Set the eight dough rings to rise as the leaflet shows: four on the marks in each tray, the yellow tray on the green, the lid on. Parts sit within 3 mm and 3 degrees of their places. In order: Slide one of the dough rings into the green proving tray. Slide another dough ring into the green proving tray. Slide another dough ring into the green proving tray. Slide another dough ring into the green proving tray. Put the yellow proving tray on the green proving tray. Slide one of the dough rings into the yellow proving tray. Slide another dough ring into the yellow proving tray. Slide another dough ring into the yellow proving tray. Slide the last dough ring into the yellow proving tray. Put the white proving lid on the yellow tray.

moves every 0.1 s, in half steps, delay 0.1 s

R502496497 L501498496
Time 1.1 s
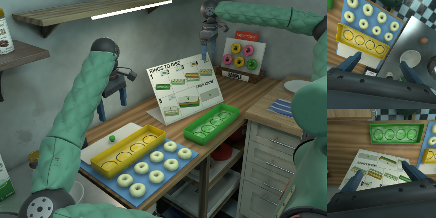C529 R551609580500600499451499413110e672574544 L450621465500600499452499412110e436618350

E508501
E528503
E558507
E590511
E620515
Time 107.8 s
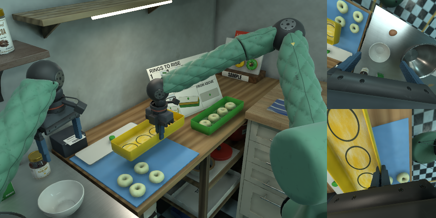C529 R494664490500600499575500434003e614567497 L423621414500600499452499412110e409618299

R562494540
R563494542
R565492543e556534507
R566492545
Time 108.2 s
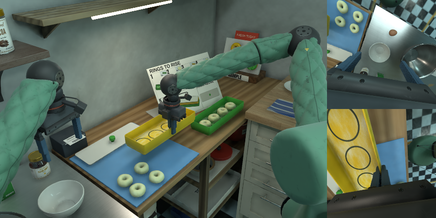C529 R506664499500600499575499434003e629575499 L423621414500600499452499412110e408618299

R568492546
R572490549
R571488551
R570490553e554546498
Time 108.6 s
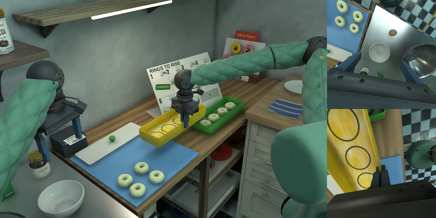C529 R520663510500600499575499433003e646587499 L423621414500600499452499412110e408618299

R569494552e547542496
R567494552502502499500
R567494552
R567494552
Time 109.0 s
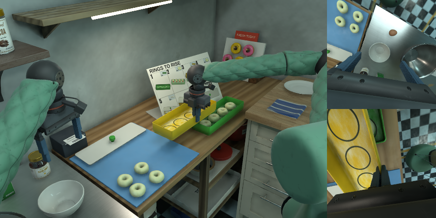C529 R534663521500600499574499433003e658596497 L423621414500600499452499412110e408618299

R566492554e534500482
R564492553e526486480
R562492553e522486481
R559496548e519492484
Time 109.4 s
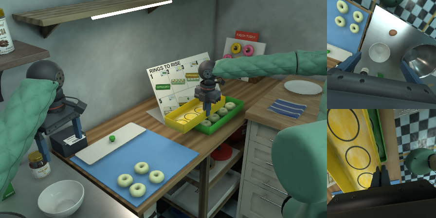C529 R546663532500600499574499433003e666593492 L423621414500600499452499412110e408618299

R559498548e516492486
R556500545e513494489
R558500545e511496491
R553500542e508500494
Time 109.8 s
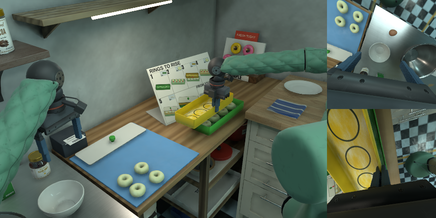C529 R558664542501600499574499433003e671590487 L423621414500600499452499412110e408618299

R549500539e505500495
R544502535
R541504532
R536504529
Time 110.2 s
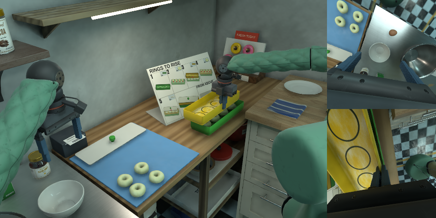C529 R567665550501600499574499433003e674588484 L423621414500600499452499412110e408618299

R532504526
R530506521
R526508518
R518510511
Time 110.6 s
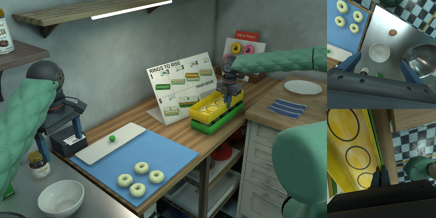C529 R574668555501600499574499433003e675588483 L423621414500600499452499412110e408618299

R510510507
R506506502
R502502499
hold
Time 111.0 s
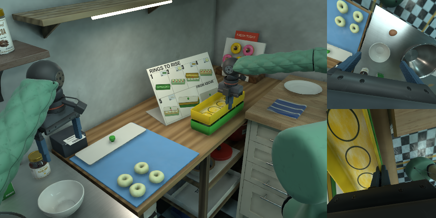C529 R575670557501600499574499433003e675589483 L423621414500600499452499412110e408618299

hold
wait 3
R501500498
R501504498
R501506496
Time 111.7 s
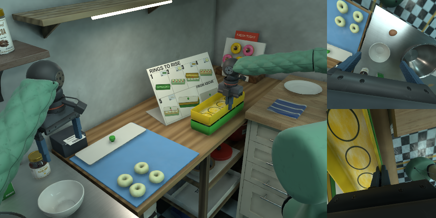C529 R575671557501600499574499433003e675589483 L423621414500600499452499412110e408618299

R499504496
R499504498
R501504498
R502504499
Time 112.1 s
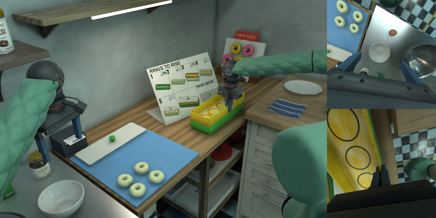C529 R575673557501600499574499433003e675590484 L423621414500600499452499412110e408618299

R503504497
R501502496
R501504496
R502496499
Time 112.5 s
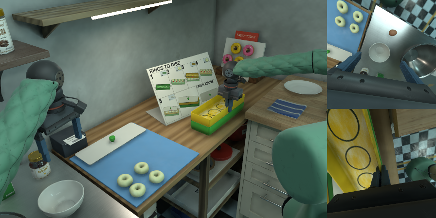C529 R575674557500600500574499433003e675590484 L423621414500600499452499412110e408618299

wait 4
R501496496
R503496497
R503496497500502500500
hold
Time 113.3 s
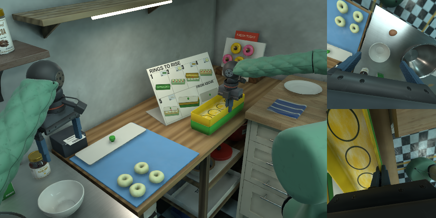C529 R575674557501600500574499433003e675590483 L423621414500600499452499412110e408618299

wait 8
R501498496
hold
R501500496
hold
hold
R501500498500500500515
R499498498500500500519
hold
hold
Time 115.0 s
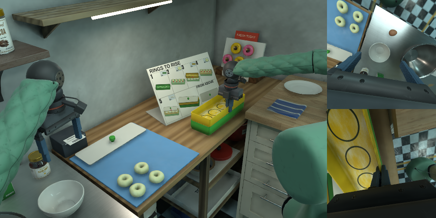C529 R575674557501600500574499433015e675590484 L423621414500600499452499412110e408618299

R501494496
hold
hold
hold
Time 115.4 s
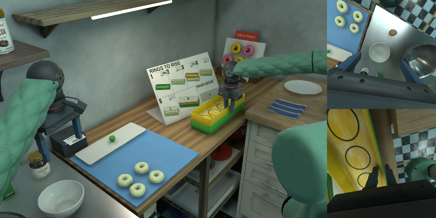C529 R575674557501600500574499432022e675590483 L423621414500600499452499412110e408618299

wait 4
R499496496
hold
hold
hold
